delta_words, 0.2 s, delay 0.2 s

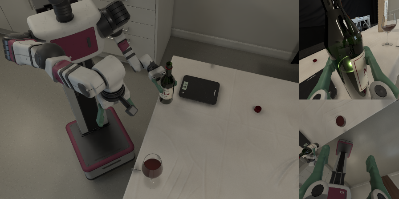R -100 756 471, 0 100 0, -88 0 -47, 100. L 103 1150 890, 55 0 -84, -84 0 -55, 74. Camera 1317, 1 82 57, 100 -1 0

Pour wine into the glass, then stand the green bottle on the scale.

R right 0 L left 1 up 2 tipaway 0 close 14
